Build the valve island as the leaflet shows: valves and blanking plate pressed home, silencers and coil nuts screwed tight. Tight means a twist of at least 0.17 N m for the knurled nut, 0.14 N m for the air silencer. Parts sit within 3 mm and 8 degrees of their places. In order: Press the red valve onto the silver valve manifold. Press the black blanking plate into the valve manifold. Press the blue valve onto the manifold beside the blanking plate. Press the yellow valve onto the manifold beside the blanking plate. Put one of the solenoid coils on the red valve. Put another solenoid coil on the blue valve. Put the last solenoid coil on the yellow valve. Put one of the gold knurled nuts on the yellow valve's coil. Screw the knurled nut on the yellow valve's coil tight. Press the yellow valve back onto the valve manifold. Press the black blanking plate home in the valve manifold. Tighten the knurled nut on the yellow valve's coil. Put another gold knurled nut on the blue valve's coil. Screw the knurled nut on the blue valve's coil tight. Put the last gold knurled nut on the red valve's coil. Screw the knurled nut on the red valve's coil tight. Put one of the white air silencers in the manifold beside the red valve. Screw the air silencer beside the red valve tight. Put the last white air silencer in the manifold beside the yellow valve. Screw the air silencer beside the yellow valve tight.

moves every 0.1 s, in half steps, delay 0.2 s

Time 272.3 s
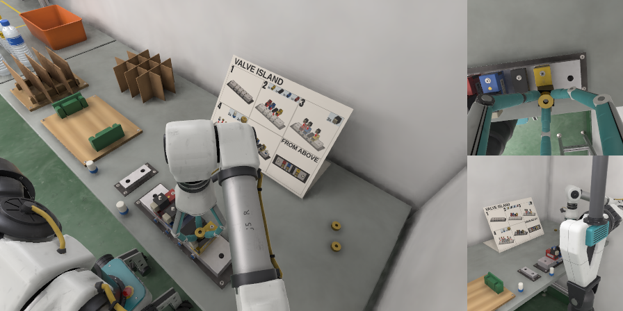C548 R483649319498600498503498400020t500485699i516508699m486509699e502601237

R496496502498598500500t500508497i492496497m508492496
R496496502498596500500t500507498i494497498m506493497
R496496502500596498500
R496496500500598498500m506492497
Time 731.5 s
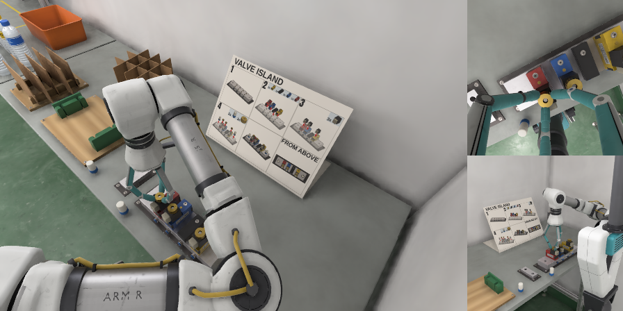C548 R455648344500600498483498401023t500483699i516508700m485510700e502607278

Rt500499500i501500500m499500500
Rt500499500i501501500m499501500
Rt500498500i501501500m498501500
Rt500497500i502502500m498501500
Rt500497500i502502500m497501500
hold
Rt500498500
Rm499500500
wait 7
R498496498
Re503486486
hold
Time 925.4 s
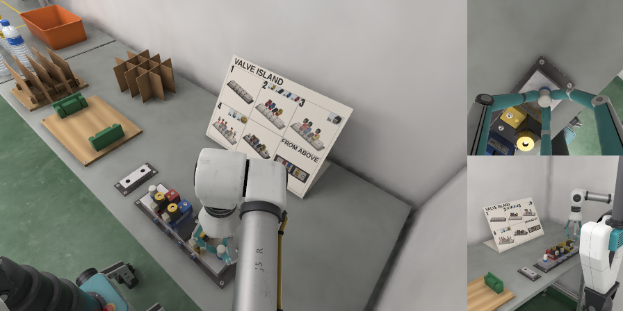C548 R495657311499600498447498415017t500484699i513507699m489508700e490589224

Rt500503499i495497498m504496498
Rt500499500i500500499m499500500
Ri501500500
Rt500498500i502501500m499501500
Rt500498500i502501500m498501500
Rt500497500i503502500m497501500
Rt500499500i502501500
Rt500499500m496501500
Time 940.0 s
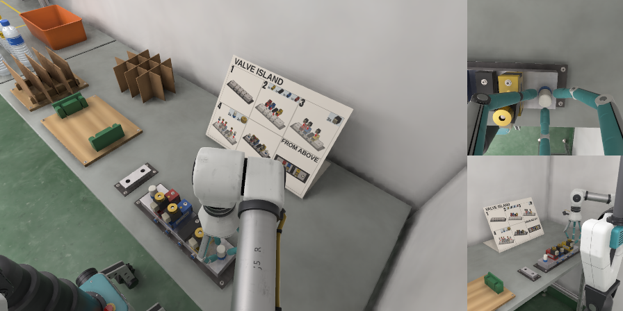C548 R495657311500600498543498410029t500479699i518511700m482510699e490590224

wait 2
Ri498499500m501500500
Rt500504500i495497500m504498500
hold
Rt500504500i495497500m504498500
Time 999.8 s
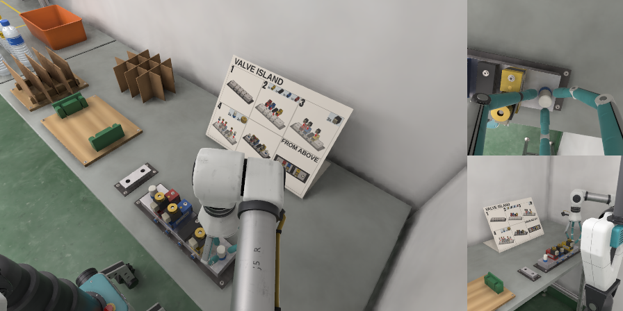C548 R495657311501600498550498413029t500479699i518510700m482510700e490591224

hold
Rt500504500i496498500m504497500
Rt500504500i501501500m505497500
Rt500504500m500499500
Rt500501500i497499499m503498499
Rt500504498i491495497m508495496
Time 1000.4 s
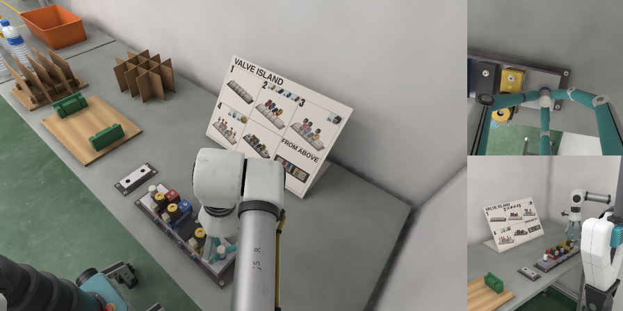C548 R495657311501600498549498413019t500485699i514508699m486508700e490591224

Rt500508497i487492496m514492495
Rt500509497i487493496m514492495
Rt500506498i491495497m510494496
R496496500500528500500i491496497
R496496500500568500500
R496496500500600500500
R498496500500612500500
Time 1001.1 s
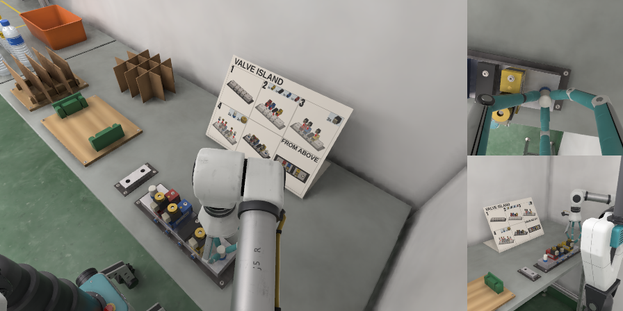C548 R495657311500600498541498409017t500485699i514507699m487508699e490591224

R496496500500616498500
R496496500500616498500
R496496500500588500500i490497497m509492496
R496496500500550500500
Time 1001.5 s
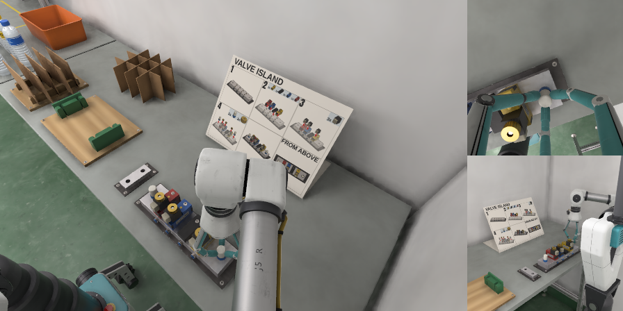C548 R495657311499600498475498403017t500485699i514507699m487508699e490591224

hold
hold
hold
Rm508494497
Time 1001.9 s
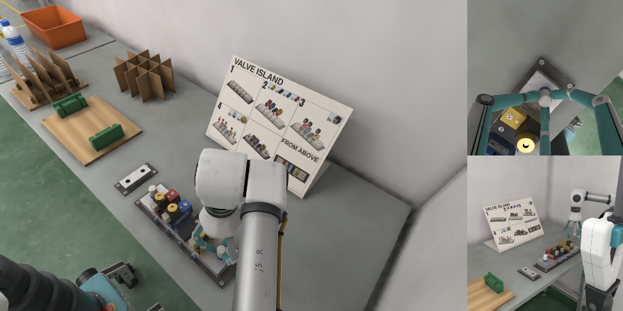C548 R495657311499600498447498416017t500485699i514507699m487507699e490591224

Rt500503499i496499499m503497499
Rt500499500i501500500m499500500
Ri501501500
Rt500498500i501501500m499501500
Rt500498500i501501500m498501500
Rt500497500i502501500m497502500
Rt500499500
R498498500t500499500i501501500m498501500
R498498500500474500500t500499500i501501500
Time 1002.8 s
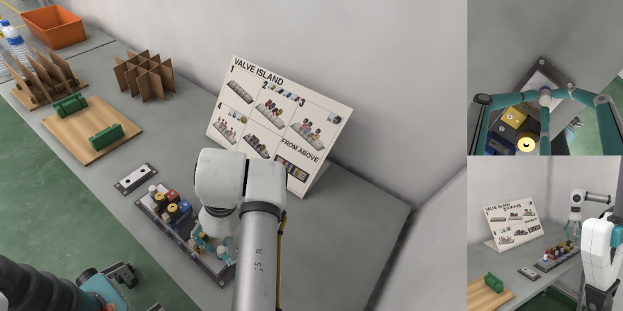C548 R495657311499600498447498415025t500481699i517509699m484509700e490591224

R498498500500440500500
R496498500500412500500i500501500
R496498500500400500500
R496496500500396500500
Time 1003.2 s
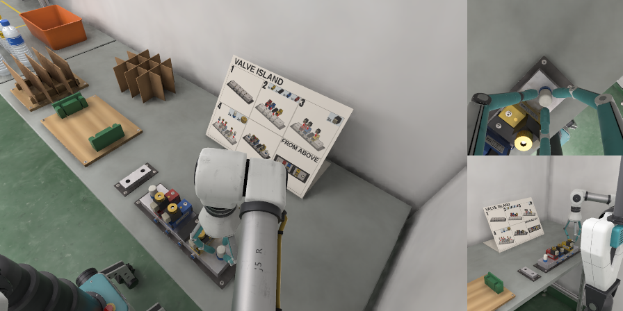C548 R495657311499600498466498406028t500480699i518510700m483510700e490591224

R496496500500396500500
R498496500500412500500
R498498500500434500500
R498498500500462500500
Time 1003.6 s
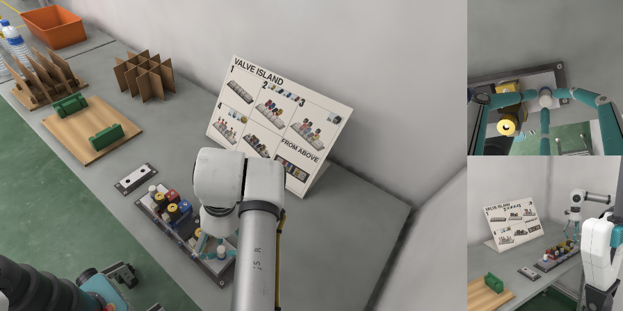C548 R495657311500600498528498404028t500480699i518510700m483510700e490591224

R498498500500482500500
hold
hold
hold
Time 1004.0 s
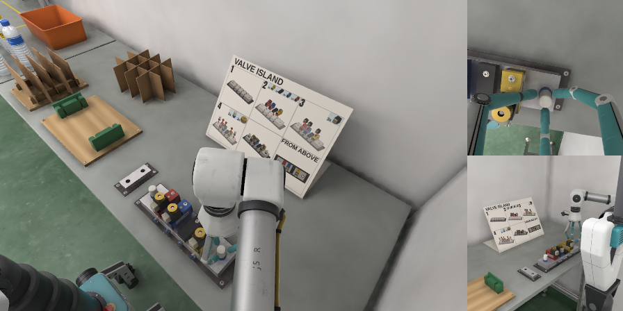C548 R495657311501600498550498413028t500480699i518510700m483510700e490591224

Rt500503500i496498500m504498500
Rt500504500m505497500
Rt500504500i496497500
Rt500504501i496497500m501500500
Rt500504501i495497500
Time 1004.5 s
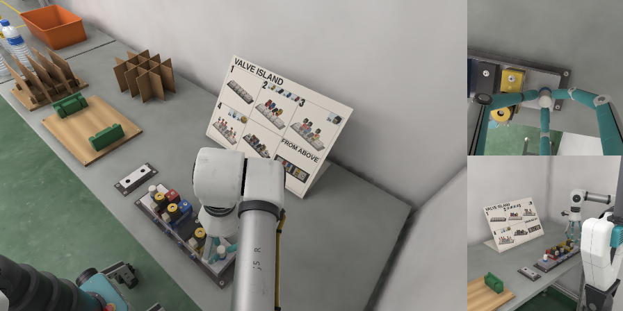C548 R495657311501600498550498413021t500483699i515508700m485508700e490591224

R496498500t500501500i498499499m503498499
Rt500504498i493496497m510494497
Rt500507496i489494495m513492495
R496498500500512500500t500507497m511494496
R496496500500548500500
R496496500500584500500
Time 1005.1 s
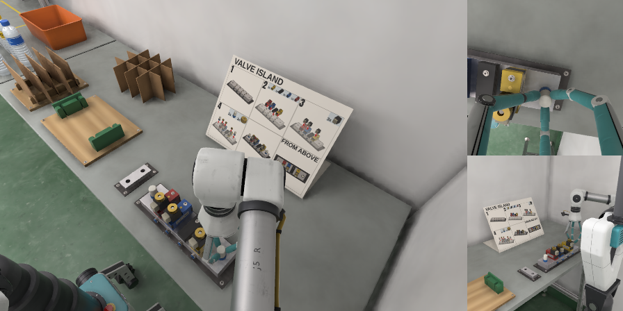C548 R495657311501600498549498413017t500485699i513507699m487507700e490591224

R496496500500608500500i488495496m510493496e497490492
R498496500500616498500
R498496500500618498500
R498496500500606500500i488497496m508492496
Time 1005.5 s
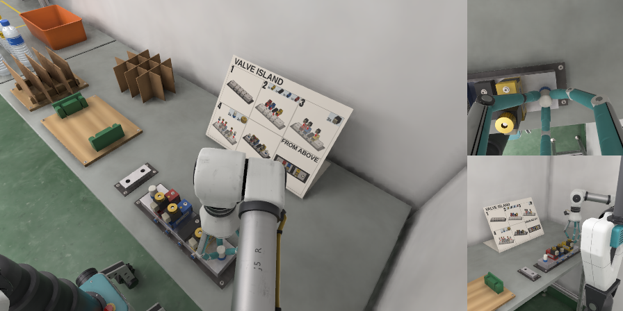C548 R495657311499600498502498400017t500485699i514506699m488508699e490591224

R498496500500570500500
hold
hold
Ri488496496m510493496
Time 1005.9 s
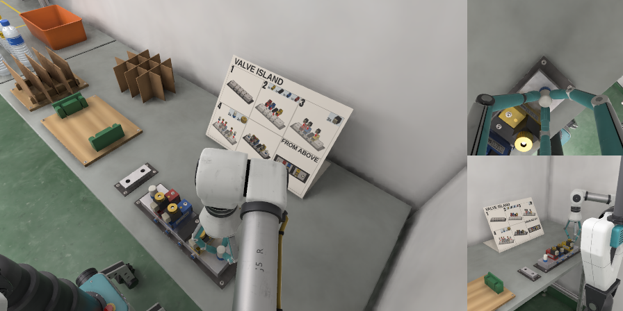C548 R495657311499600498448498415017t500485699i513507699m487508699e490591224

hold
R496496500t500505499i492497498m507495498
Rt500501500i498499500m502499500
Rt500499500i501500500m499500500
Rt500499500i501501500m499501500
Rt500498499i501501499m498501499
Rt500498500i502502500m498501500
Rt500497500m497501500
Ri502502500
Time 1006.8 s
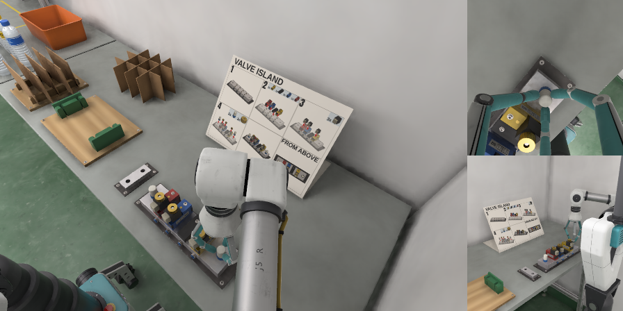C548 R495657311499600498447498415024t500482699i516509700m484509700e490591224

R498498500500490500500m498501500
R498498500500458500500
R498498500500424500500t500499501
R496498500500404500500
R496498500500398500500t500499500
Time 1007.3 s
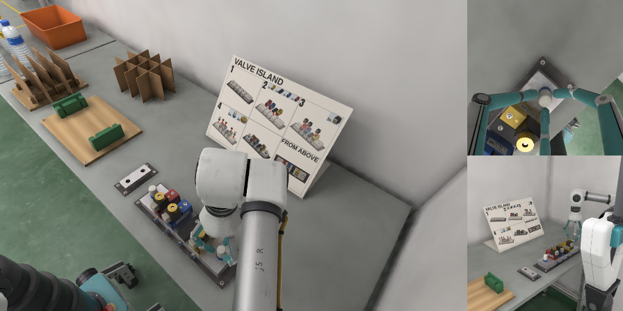C548 R495657311499600498459498409028t500480699i518510699m482510700e490591224

R496496500500396500500
R496496500500402500500
R496496500502422500500
R496498500502448500500
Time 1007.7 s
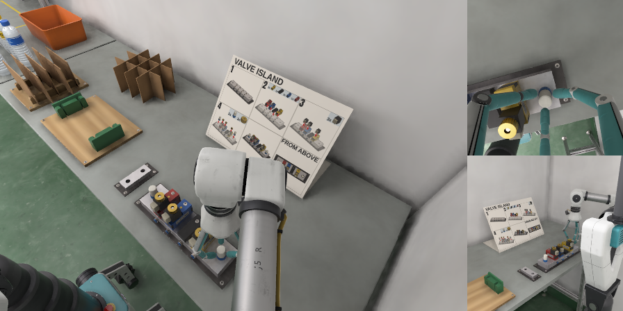C548 R495657311500600498520498402029t500479699i518510699m482510700e490591224

R498498500500472500500
hold
hold
hold
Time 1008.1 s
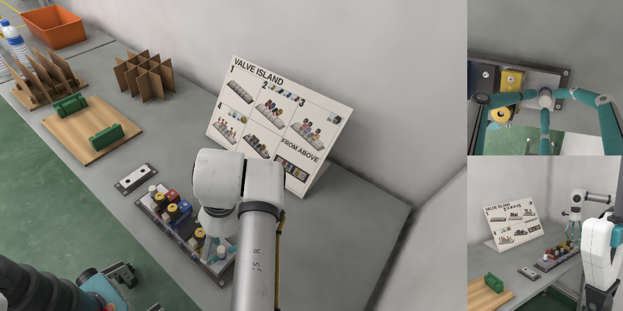C548 R495657311501600498549498413029t500479699i518510699m482510700e490591224

R496496498
Rt500503500i497498500m504498500
Rt500504500i496498500m505497500
Rt500504500i496498500
Rt500504500i496498500m505497500
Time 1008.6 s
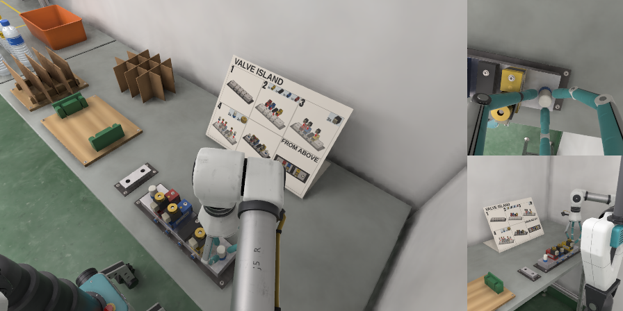C548 R495657311501600498550498413023t500482699i515509699m485509700e490591224

Rt500504500i495497500m501500500
Rt500501500i500500499
Rt500503498i494497497m507496497
Rt500507497i489494495m513493495
R498498500500512500500m512493496
R498496500500548500500
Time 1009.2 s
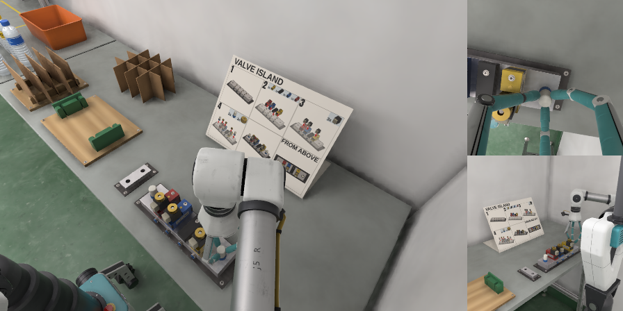C548 R495657311500600498550498413018t500485699i513508699m487508699e490591224

R498496500500586500500t500507498
R498496500500608498500i489495497m511493496
R498498500500616498500i488495497
R498498500500616498500t500508498
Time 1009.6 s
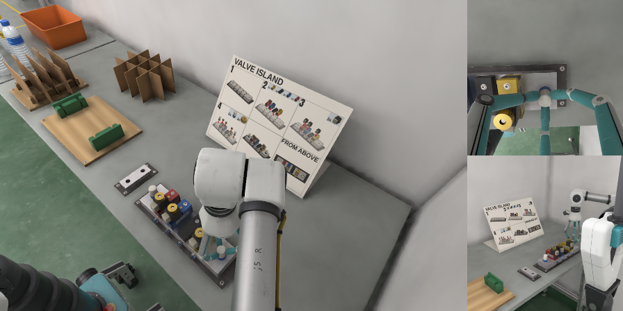C548 R495657311500600498510498401017t500485699i514507699m487508700e490591224

R498498500500606500500i488495496
R498498500500570500500m512492496
Ri487494495m512492495
Rm513492495
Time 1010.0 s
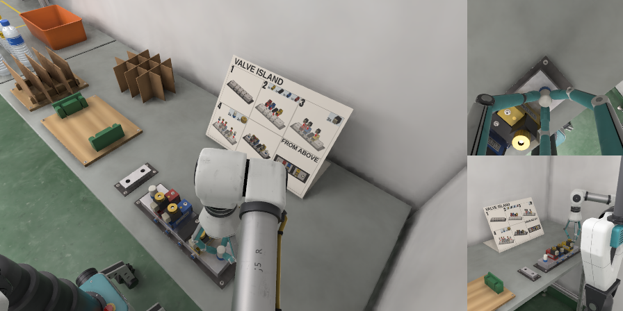C548 R495657311499600498450498414017t500485699i513507699m487507700e490591224

Rt500509497
Ri486494495
Rt500506498i491496497m509494497
Rt500501500i498499500m502499500
Rt500499500i501500500m499500500
Rt500498500i501501500m499501500
Rt500498500i502501500m498501500
Rt500498500i502501500
Rt500498500i503501500m498501500
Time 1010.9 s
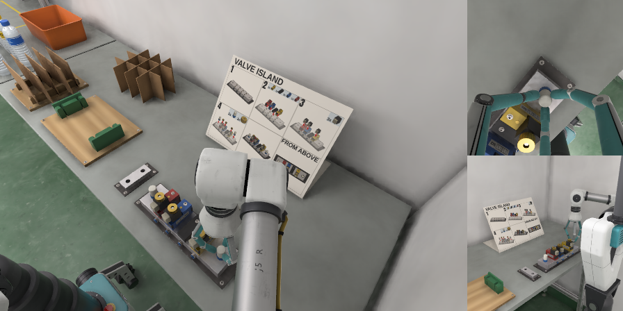C548 R495657311499600498447498415022t500483699i515509700m485509700e490591224

Rt500498500m497502499
Rt500498500i501501499
Ri500501500
R496496500500490500500
R496496500500458500500e499490494
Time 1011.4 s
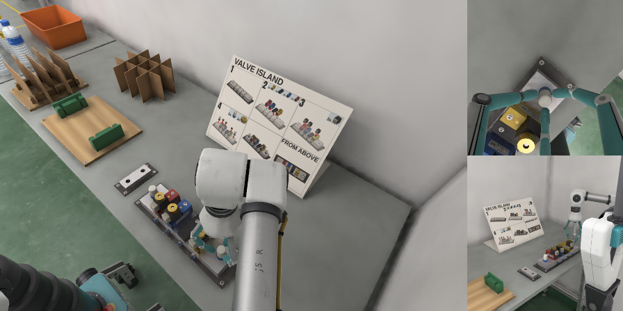C548 R495657311499600498447498415028t500480699i518510699m482510699e490591224

R496498500500426500500
R498498500500404500500
R498498500500398500500
R496498500500396500500
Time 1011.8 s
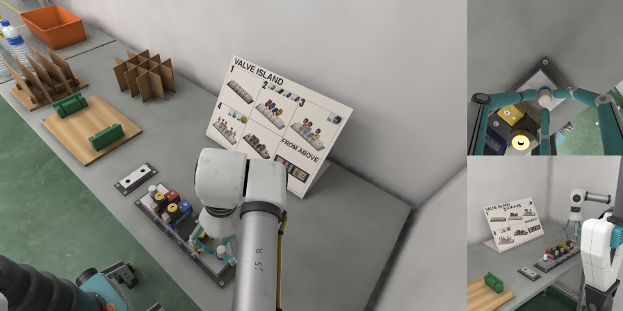C548 R495657311499600498473498404029t500480699i518510700m482511699e490591224

R496498500500402500500
R496498500500422500500
R498498498500448500500
R498498498502472500500
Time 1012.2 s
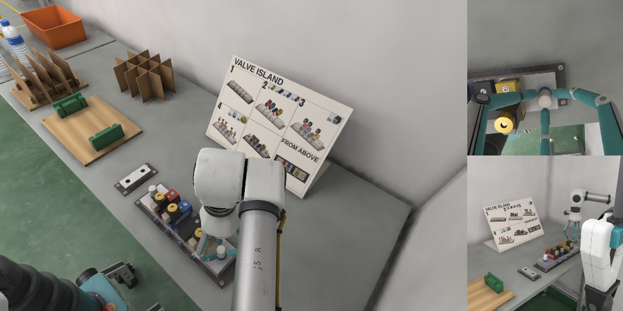C548 R495657311500600498534498406029t500480699i518510700m482511699e490591224

hold
hold
hold
Ri499499500
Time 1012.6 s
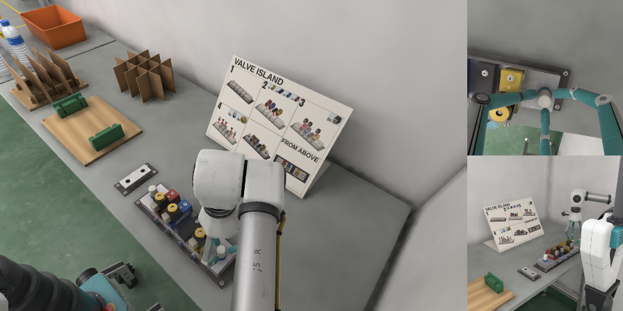C548 R495657311501600499550499413029t500480699i518510700m482511699e490590223

Rt500504501i495497500m504498501
hold
Rt500504500i495497500m504497500
Rt500506500i495497500m505497500
Rt500501500i499500500m505497500
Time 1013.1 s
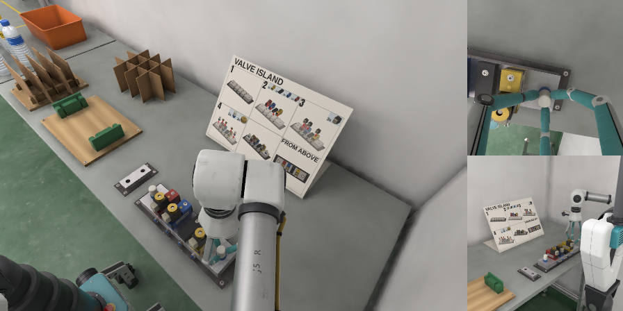C548 R495657311501600499550499413020t500483700i514508700m485509700e490590223

Rt500502499i496498499m503498499
R496498500t500507497i491495496m508495496
R496498500500502500500t500509497i488493495m510494495
R496498500500528500500
R496496500500568500500
R496496500500600500500
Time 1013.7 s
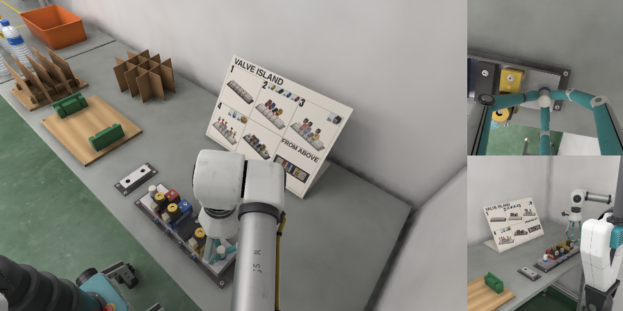C548 R495657311501600499549499413017t500485699i512507700m487508700e490590223

R496496500498614500500
R498496500498616500500
R498496500500616500500
R498496500500588500500
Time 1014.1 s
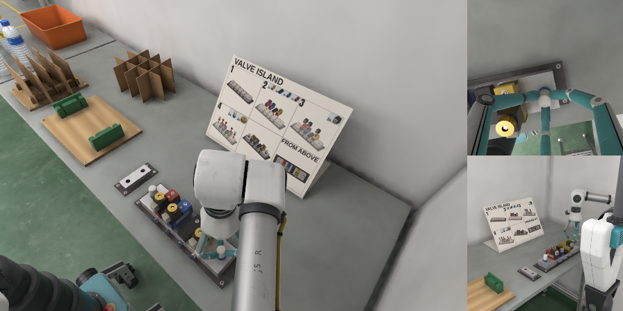C548 R495657311499600498492498400017t500484699i513507700m488508699e490591224

R498496500500550498500
Rm508493497
hold
R498496500500500500500
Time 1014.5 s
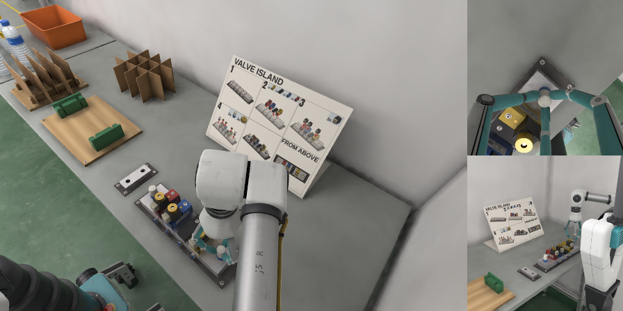C548 R495657311499600498447498415017t500485699i513507700m488508699e490591224

Rt500507498i490495497
Rt500503499i496498499m504497499
Rt500499500i501500500m500501500
Rt500499500i501500500m499501500
Rt500498500i501501500m499501500
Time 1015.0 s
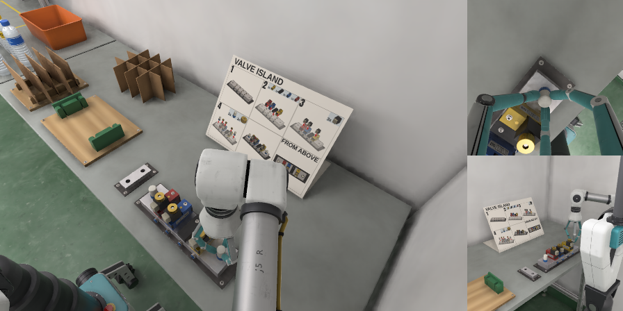C548 R495657311499600498447498415021t500483700i514508700m485509700e490591224

Rt500498500i502501500m498501500
Rt500496500i503502500m497501500
Ri504502500
Ri503501499m498501499
Rm499500499
hold
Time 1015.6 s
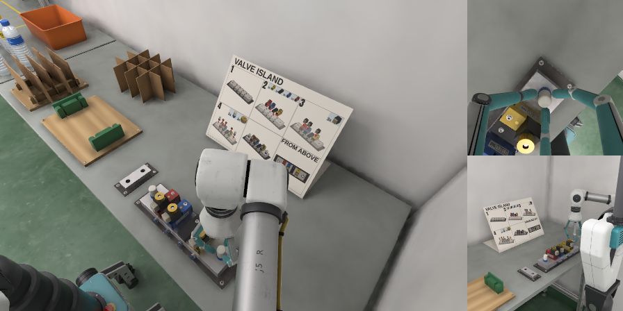C548 R495657311499600498447498415029t500479700i518510700m483511700e490591224

R496498500500474500500
R496498500500440500500
R496498500500412500500
R496496500500400500500
R496496500500396500500e497490494
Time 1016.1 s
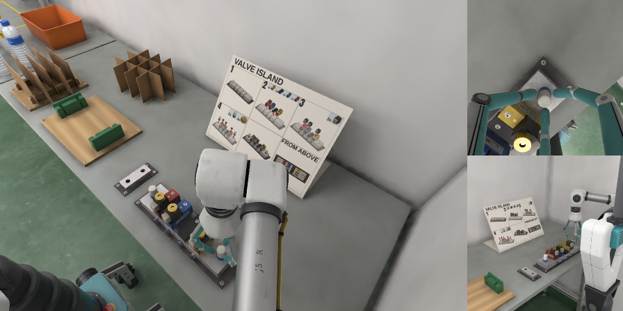C548 R495657311499600498466498406029t500479700i518510699m482510699e490591224

R496496500500396500500
R496498500500412500500
R496498500500434500500
R496498500500462500500
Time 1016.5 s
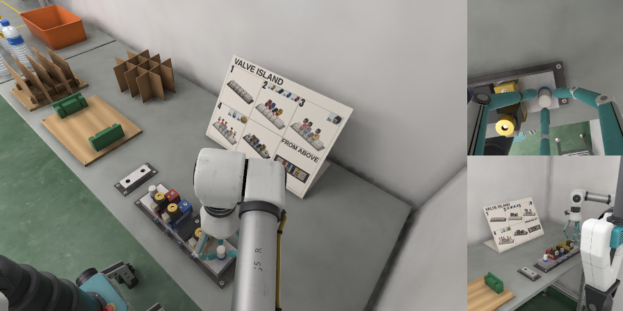C548 R495657311500600498528498404029t500479700i518510699m482510699e490590224

R496496500502482500500
hold
hold
hold
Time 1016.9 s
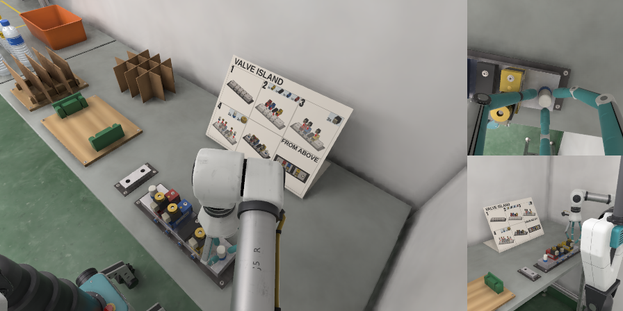C548 R495657311501600498549498413029t500479700i518510699m482510699e490590223

R498498500t500504500i497499500m503498500
Rt500505500i496498500m504498500
Rt500505500i496498500m504498500
Rt500505500i496498500m504498500
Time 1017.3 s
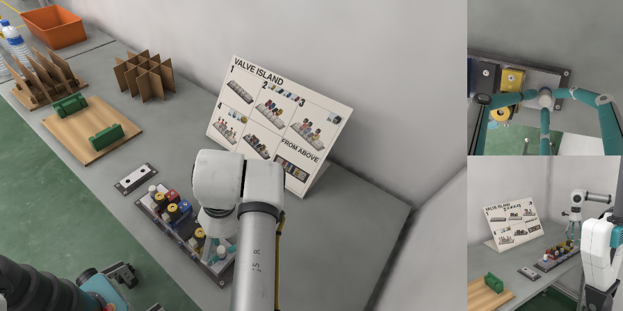C548 R495657311501600499549499413023t500482700i516509699m485509699e490590223

Rt500501500i496498500m504498500
Rt500502500i499500500m501499500
Rt500506498i494497498m506496498
Rt500511496i489494495m511494495
R498498500498512500500t500512495i486492494m514492494
R498498498498548500500
R498496498500584500500
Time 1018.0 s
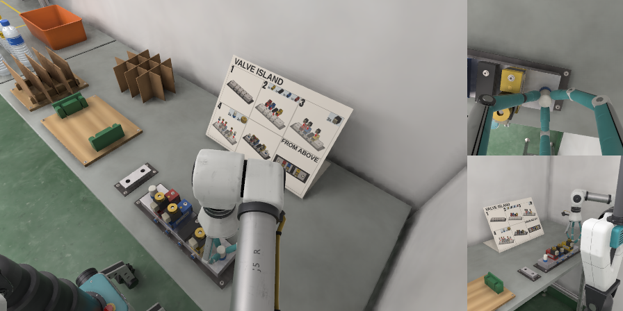C548 R495657311501600499548498412017t500486699i513507699m487508699e490590224

R498496500500608500500t500511497m512492495
R498496500500616500500i487494495
R496496500500618500500
R496498500500606498500
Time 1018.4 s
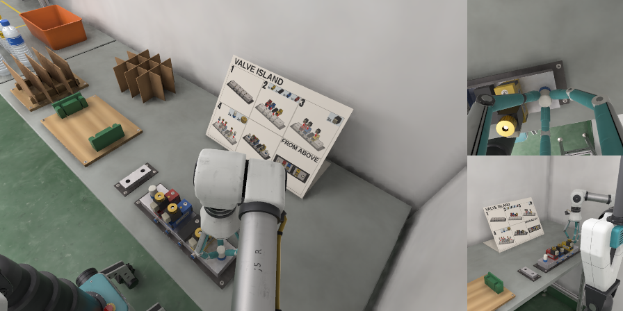C548 R495657311499600498492498400017t500485699i514507699m488508699e490591224

R496496498500568498500
R496496500500532500500
hold
hold
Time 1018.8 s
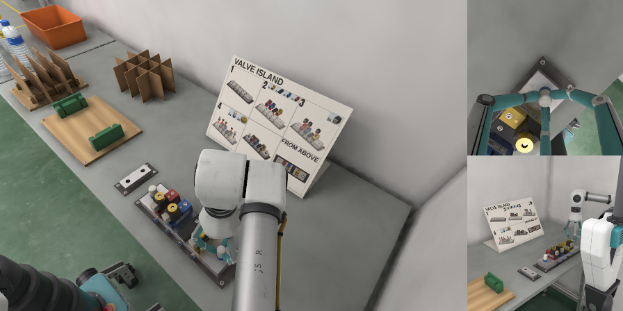C548 R495657311499600499447498415017t500485699i514507699m488508699e490591223

Ri486495495m511491495
Rt500507498i491497497m508494497
Rt500502499i498499499m502499499
Rt500499500i501500500m500501500
